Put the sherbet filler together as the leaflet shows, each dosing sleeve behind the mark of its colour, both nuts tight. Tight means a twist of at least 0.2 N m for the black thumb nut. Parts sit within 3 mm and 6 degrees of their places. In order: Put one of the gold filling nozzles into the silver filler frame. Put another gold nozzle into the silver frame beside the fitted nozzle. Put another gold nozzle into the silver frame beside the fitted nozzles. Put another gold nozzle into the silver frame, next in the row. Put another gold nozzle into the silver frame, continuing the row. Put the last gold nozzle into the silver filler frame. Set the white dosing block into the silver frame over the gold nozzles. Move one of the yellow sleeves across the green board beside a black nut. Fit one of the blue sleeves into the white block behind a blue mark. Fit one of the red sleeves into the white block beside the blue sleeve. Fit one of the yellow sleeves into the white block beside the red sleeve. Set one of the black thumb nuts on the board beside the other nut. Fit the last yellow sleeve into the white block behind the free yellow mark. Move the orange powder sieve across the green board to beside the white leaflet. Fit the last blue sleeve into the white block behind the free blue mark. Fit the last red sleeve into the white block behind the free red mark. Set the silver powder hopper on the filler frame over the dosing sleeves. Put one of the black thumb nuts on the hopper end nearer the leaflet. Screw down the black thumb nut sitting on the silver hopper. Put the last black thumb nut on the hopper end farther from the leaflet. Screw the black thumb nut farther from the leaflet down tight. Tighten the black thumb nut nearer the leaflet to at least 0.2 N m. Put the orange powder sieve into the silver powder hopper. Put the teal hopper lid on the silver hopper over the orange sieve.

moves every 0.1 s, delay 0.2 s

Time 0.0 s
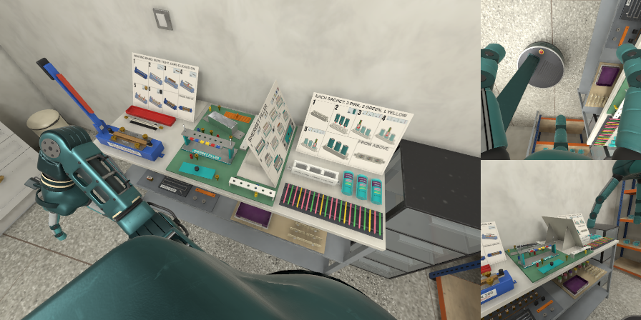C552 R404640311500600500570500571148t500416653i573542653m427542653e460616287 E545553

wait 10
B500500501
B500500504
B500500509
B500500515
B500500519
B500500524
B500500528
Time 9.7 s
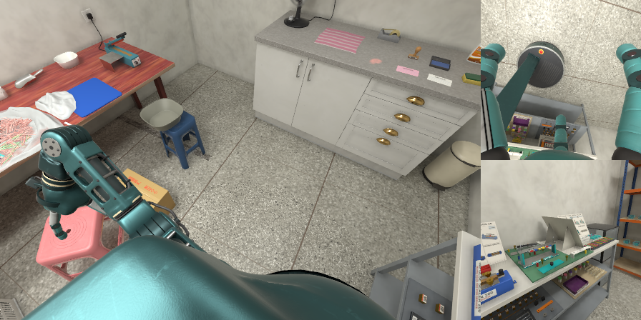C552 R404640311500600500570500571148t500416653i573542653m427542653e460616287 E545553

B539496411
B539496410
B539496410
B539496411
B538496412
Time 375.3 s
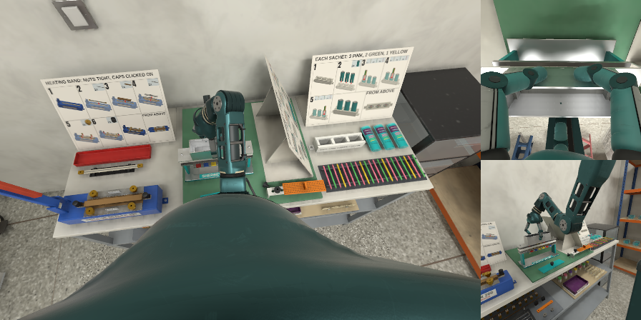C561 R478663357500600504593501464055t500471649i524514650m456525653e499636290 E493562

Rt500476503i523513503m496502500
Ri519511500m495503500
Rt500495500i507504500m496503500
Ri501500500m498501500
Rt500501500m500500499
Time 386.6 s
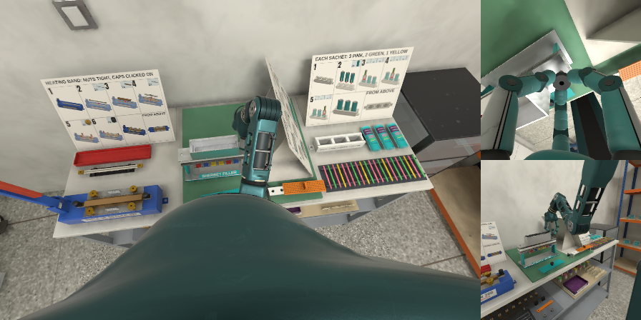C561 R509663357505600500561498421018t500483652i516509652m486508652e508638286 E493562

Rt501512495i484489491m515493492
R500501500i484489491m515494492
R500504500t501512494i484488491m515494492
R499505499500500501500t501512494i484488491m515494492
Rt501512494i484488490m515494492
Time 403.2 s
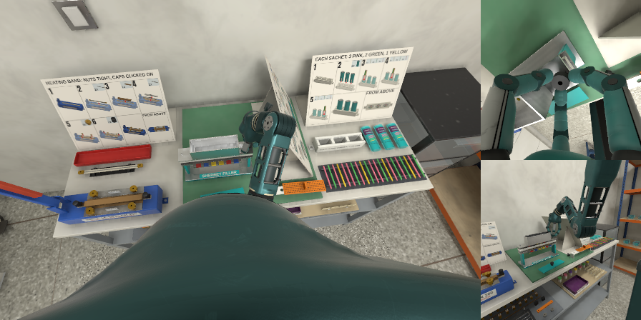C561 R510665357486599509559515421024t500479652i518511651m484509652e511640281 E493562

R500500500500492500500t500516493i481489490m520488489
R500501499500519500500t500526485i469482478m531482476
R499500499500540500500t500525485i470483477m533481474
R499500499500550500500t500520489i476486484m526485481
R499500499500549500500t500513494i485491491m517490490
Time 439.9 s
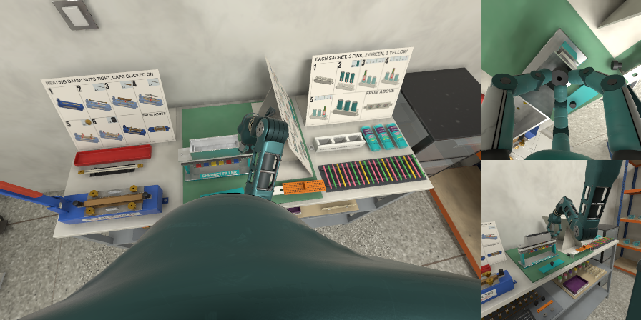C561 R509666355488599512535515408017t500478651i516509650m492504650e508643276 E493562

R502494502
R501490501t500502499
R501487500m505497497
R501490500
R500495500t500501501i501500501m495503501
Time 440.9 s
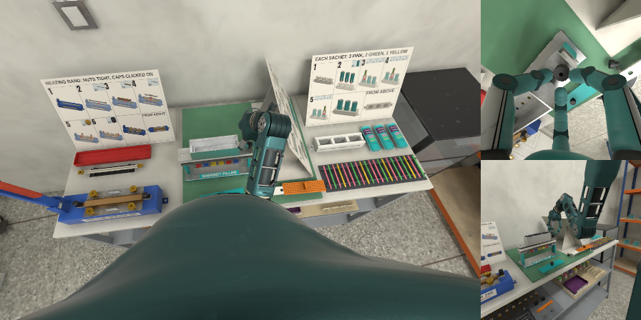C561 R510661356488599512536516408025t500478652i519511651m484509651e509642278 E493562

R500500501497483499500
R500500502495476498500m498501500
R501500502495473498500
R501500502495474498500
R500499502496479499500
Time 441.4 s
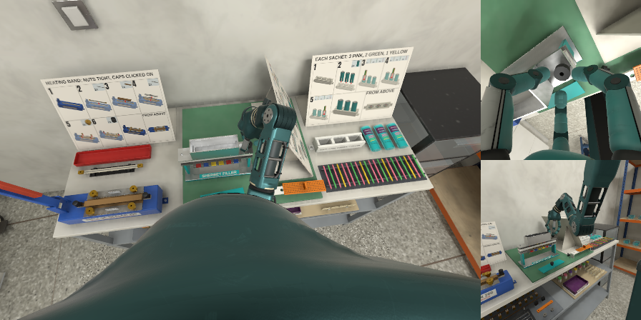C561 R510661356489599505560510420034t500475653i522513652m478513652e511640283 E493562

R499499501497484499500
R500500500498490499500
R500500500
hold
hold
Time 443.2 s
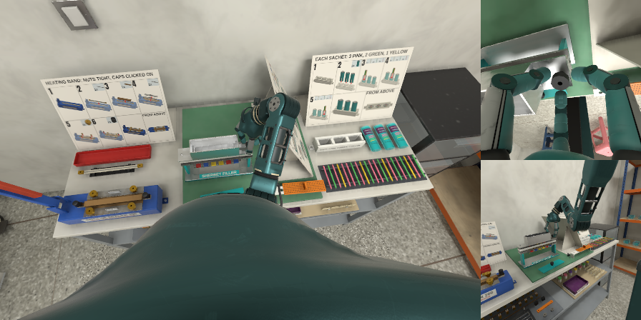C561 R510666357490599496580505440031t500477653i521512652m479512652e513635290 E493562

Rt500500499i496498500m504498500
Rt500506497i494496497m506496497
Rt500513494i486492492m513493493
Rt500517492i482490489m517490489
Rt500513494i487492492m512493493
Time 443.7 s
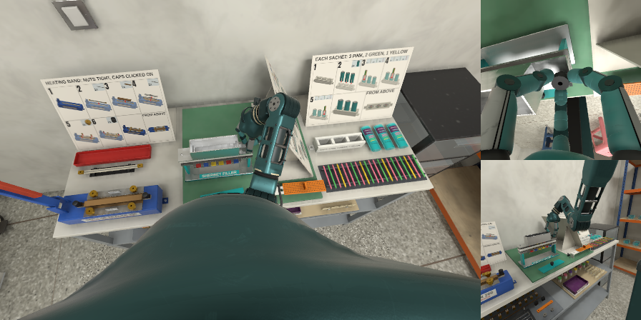C561 R510665357490599496580505440021t500480652i517510653m484509652e514635290 E493562

Rt500513494m512493493
hold
Ri486492492m513492492
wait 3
R500498499
hold
hold
R500499500500515500500t500514493i486491492m512492493
R500499500500531500500i486491492m512492493
R500499499500539500500i487491492m512491492
R499500499500536500500t500510495i490493494m510493494
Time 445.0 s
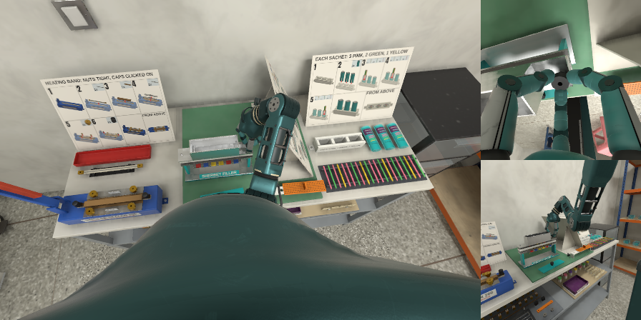C561 R510666356490599496579505439018t500482652i515509651m486508651e513636289 E493562

R499500500500524499500t500504498i496498498m503498498
R499500500500508499500t500499500i501500500m499500500
R500500500500486500500t500499500m499501500
R500500500500469500500t500498500i501501500m499501500
R500500501500461500500t500498500i501501500m498501500
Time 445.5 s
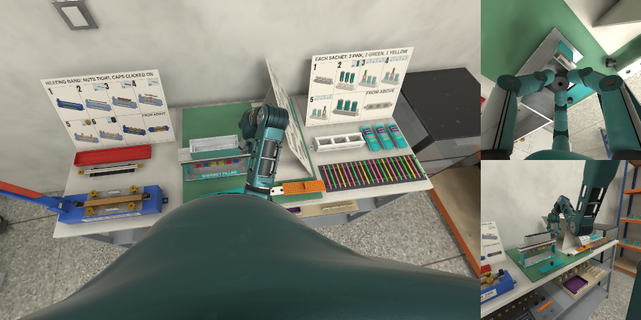C561 R510666357490599501537505407020t500481652i516509652m484509651e509640283 E493562

R499500501500462500500t500500501i501501501m500500501
R500499501500476501500t500505498i494497498m504497499
R500499500500494501500t500517492i481489489m518489490
R500500499500515500500t500526485i469482478m530483478
R500500499500530500500t500520489i475486483m524486483
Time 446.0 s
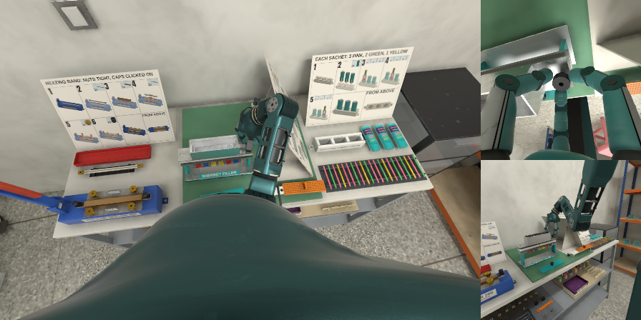C561 R510666357490599496580505440023t500480653i518510652m483510652e513635290 E493562

R500500499500538500500t500516492i478488487m520488487
R501500499500537500500t500512494i483490490m515491491
R501499499500524500500t500504498i494497497m506497497
R500499499500508500500t500499500i501500500m499500500
R500499499500487500500
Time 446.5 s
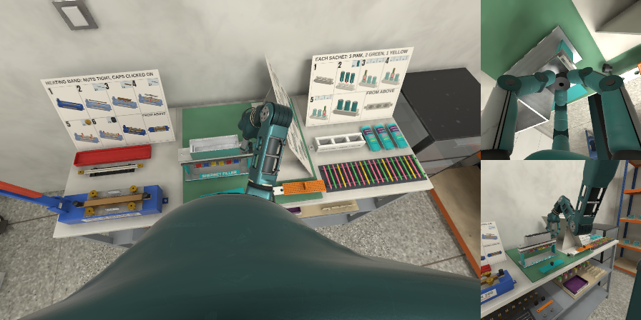C561 R510666357489599501544505410018t500483651i516509651m486508651e510639283 E493562

R500499499500470500500t500499500i501501500m499501500
R501499500500461500500t500498500i501501500m498501500
R500499501500462500500t500502499i497499499m502499499
R500500501500475500500t500511495i486492493m514492493
R500500501500493500500t500521490i474485484m525486484
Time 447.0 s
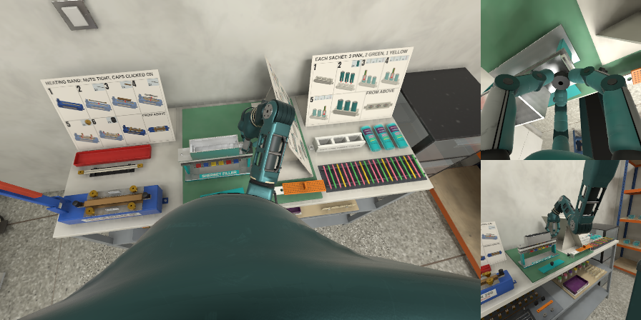C561 R510666357490599498566505425023t500480652i518510652m484509651e512637287 E493562

R500500500500515500500t500523488i472484481m527484481
R500500499500531500500t500518491i478487486m522487486
R500500498500538501500i479488487
R499500498500537501500t500514493i482490490m519489489
R499500498500525500500t500505498i494496497m507496497
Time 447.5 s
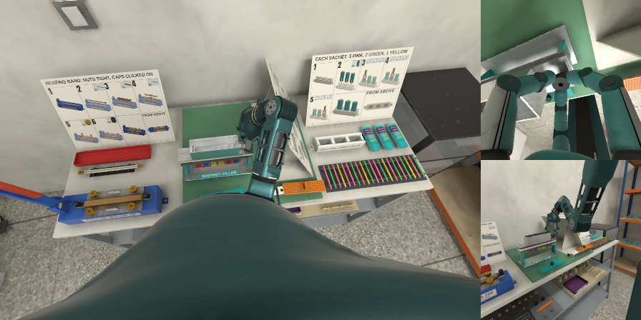C561 R510666357490599497571505430017t500483651i515509650m485509650e512637287 E493562

R499500499500508500500t500499500i501500500m499500500
R499500499499487500500t500499500
R500500500499470500500t500499500i501501500m498501500
R500500500500461500500t500499500m498501500
R500500501501462500500t500498501i503501502m499500502
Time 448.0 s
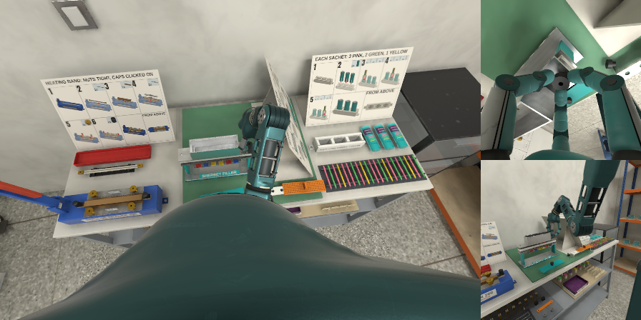C561 R510666357489599501543505410022t500480652i517510651m484509651e510639284 E493562

R500499501500476500500t500504499i495497499m505497499
R500499500500494500500t500515493i481489490m518489490
R500500499500515500500t500526486i469482478m530483478
R500500499500530500500t500522488i472484480m527484480
R500500499500538500500t500522488
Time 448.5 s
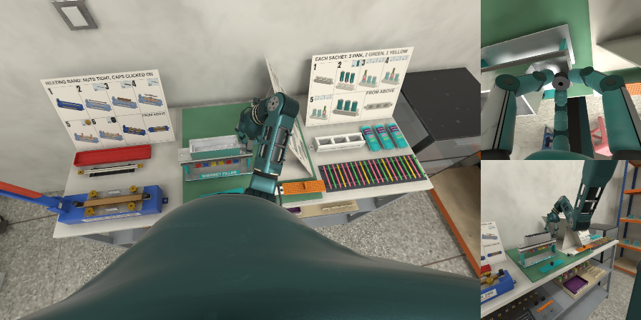C561 R510666357490599496580505440020t500482651i516509652m485509651e513635290 E493562

R500500500500537500500t500517491i479488487m520488487
R500499500500524500500t500506497i493496496m507496496
R500499500500507500500t500499500i501500500m499500500
R500500500500486500500t500499500
R500500501500470500500t500498500i501501500m499501500
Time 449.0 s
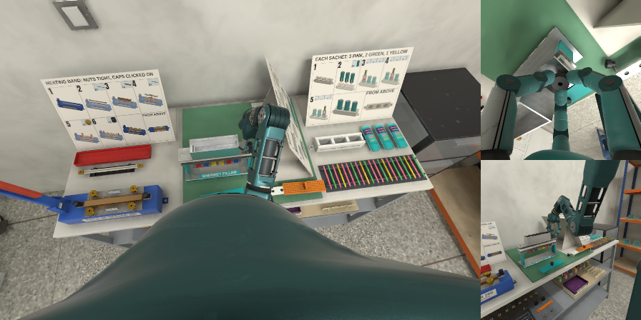C561 R510666357489599501538505407018t500482651i515509651m486508651e510640283 E493562

R500500501500461500500t500498500i501501500m498501500
R499499501500462500500t500502499i497498499m502499499
R500499501500476501500t500513494i483490491m516491491
R500500500500493501500t500524488i471483481m528484481
R500500499500515500500t500523487i470483478m529483479
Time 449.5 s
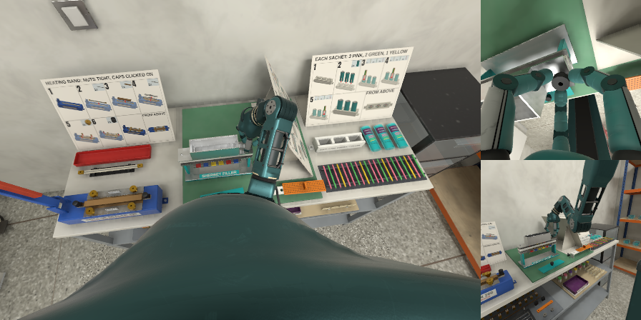C561 R510666357490599496575505434024t500479651i518510651m483510651e513636289 E493562

R500500499500531500500t500516492i478487486m522487486
R500500499500538500500
R500500499500537500500t500512494i482490490m516491491
R500500499500524500500t500504498i494496497m506497497
R500500499500508500500t500499500i501500500m500500499
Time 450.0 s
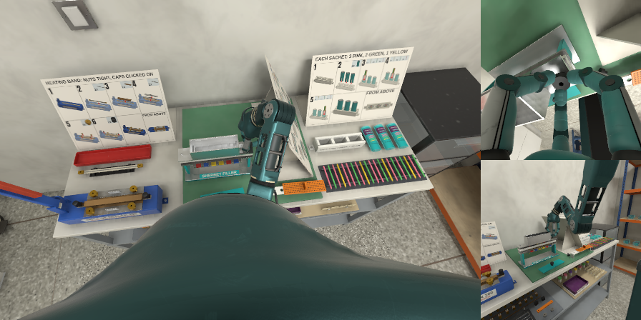C561 R510666357489599499555505417018t500483650i515509651m486508650e511638285 E493562

R500500499500486500500m499500500
R500500500500470500500t500499500i501501500m499501500
R501500501500461500500t500498500i501501500m498501500
R500499501500462500500t500500501i498499499m501500500
R500499501500476500500t500510496i486492493m513493494
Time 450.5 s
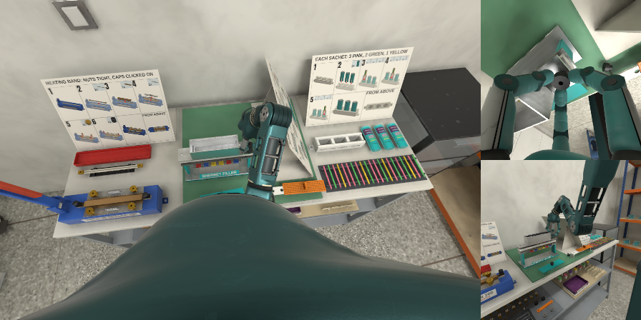C561 R510666357489599499554505416022t500480651i517510651m484509651e511639285 E493562

R500500501500493500500t500520490i475485484m524486485
R500500500500514500500t500522488i472484481m527485482
R500500499500530500500t500516492i478487487m521488487
R499500498500538501500i479488487
R499500499500537501500t500517491i477487486m523487485
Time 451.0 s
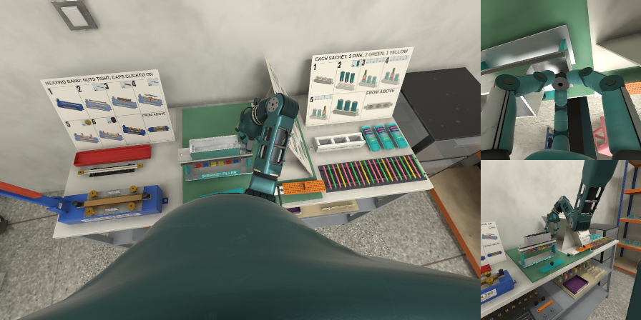C561 R510666357490599496576505435018t500483650i515509650m485508650e513636289 E493562

R499500499500525500500t500520489i474485482m526485482
Rt500523487i471484479m528484479
Rt500524486i470483477m530483477
hold
hold
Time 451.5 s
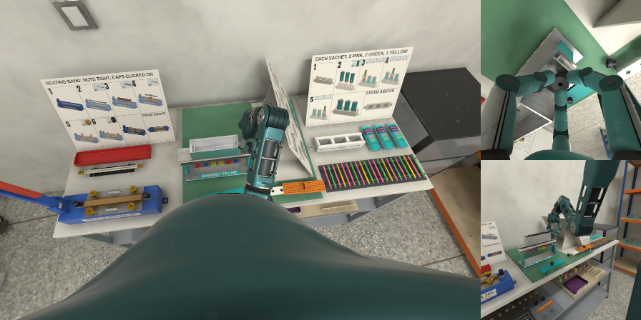C561 R510666357489599501536505407018t500482651i515509650m486508650e509640282 E493562

Rt500518490i476487484m523486484
R500499500500498500500t500506497i491495496m509495496
R500499500500485500500t500499500i500500501m499500500
R499499500500470500500t500499500i501501500
R499499500500462500500t500499500m499501500
R499500500500462501500t500501500i497498499m502499500
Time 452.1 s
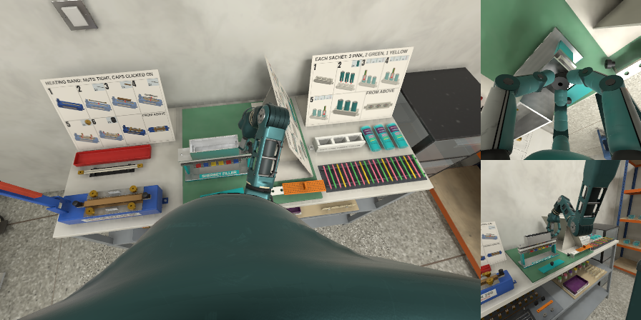C561 R510666357490599501544505410020t500481651i516509651m485509651e510639284 E493562

R500500501500476501500t500509496i486492493m512493494
R501500501500494500500t500518492i476486486m522487487
R500500500500515500500t500519490i474485483m525486483
R500500500500530500500i476486484m523487484
R500500500500538500500t500518490i474485483m524486483
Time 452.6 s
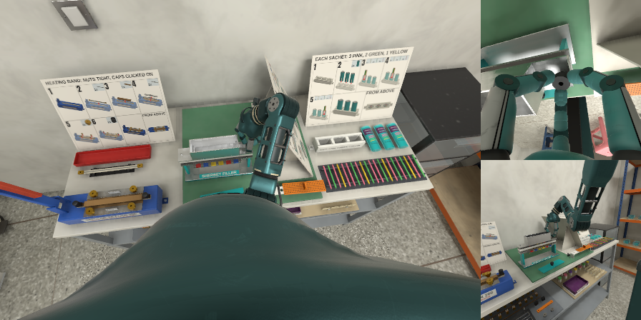C561 R510666357490599496580505440018t500482650i516509651m485508650e513636290 E493562

R501500500500537500500t500514493i479488488m519489488
R501500500501525500500t500505498i493496497m507496497
R501499500500508500500t500499500i501500500m499500500
R501500500500486500500t500499500
R501500501500469500500t500498500i501501500m499501500
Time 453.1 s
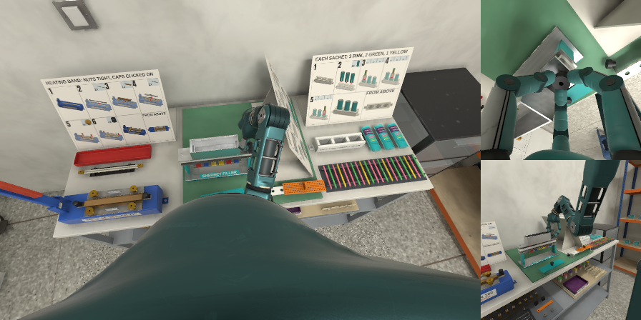C561 R510666357489599502537505407018t500483651i516509651m486508650e510640283 E493562

R501500501500461500500t500498500i502501500m499501500
R500499501500462500500t500501500i498499499m502499499
R500500501500476500500t500512495i484491492m515491492
R500500500500494500500t500522489i472484482m527484482
R500500499500515500500t500523487i472484480m530483478
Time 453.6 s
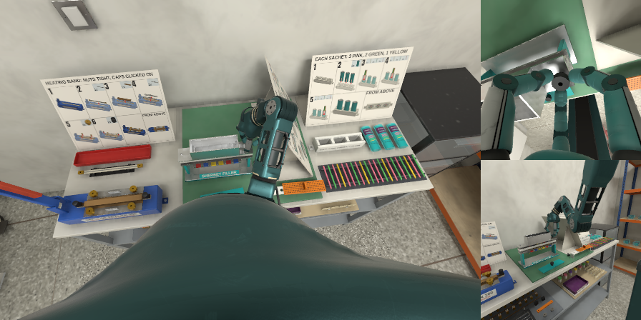C561 R510666357490599497575505434024t500480651i518510651m483510651e513636289 E493562

R500500499500530501500t500516492i480488488m523487486
R499501498500538501500
R499501498500537500500t500513494i484491491m519489489
R499500499500525500500t500505498i494497497m507496497
R499500499500508500500t500500499i500500499m499500500
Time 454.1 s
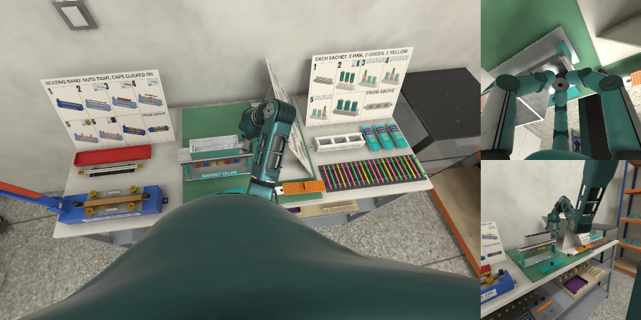C561 R510666357489599499555506417018t500483650i514508650m485509651e511638285 E493562

R499500499500486500500t500499500i501500500
R499500500500469500500t500498500i501500500m499501500
R499500500500461500500t500499500i501501500m498501500
R500499501500462500500t500497501i503502502m498501501
R500499501500476500500t500508497i490494496m511493495
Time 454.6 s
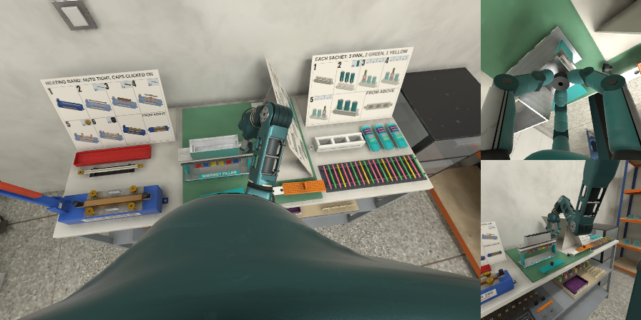C561 R510666357489599500555506416022t500480651i517510650m484509651e511639285 E493562

R500500501500494500500t500519491i476486486m524486485
R500501499500515500500t500527485i468481476m532481475
R500500499500530500500t500524486
R499500499500538500500i471483478m530483477
R499500500500537500500t500518490i477487485m523487485
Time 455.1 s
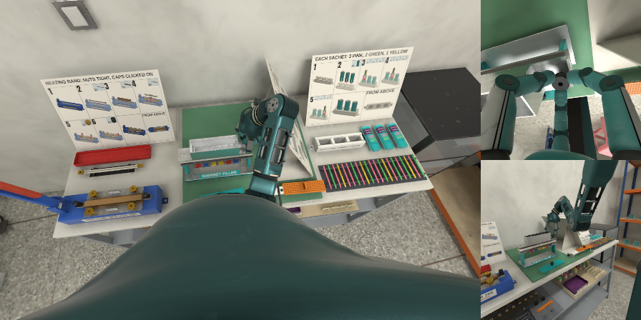C561 R510666357490599497575505435017t500482650i515509650m486508650e513636289 E493562

R499500500500525500500t500506497i492495496m508495496
R499499500500508500500t500499500i501500500m499500500
R499500500500486500500t500499500
R500500500500470500500t500498500i501501500m499501500
R500500501500461500500t500498500m498501500
